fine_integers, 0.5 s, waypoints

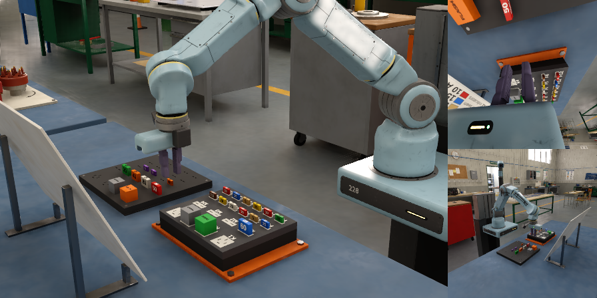R 641 -141 96, 0 0 -100, -100 -1 0, 18. Base. Camera 1204 792 537, -56 -75 -35, -80 60 -2
64059,-14074,9610,22256,-22130,16,1782,0,0,0

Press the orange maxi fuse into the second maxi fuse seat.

64166,-29500,6735,22270,-22136,15,1781,0,16,-1
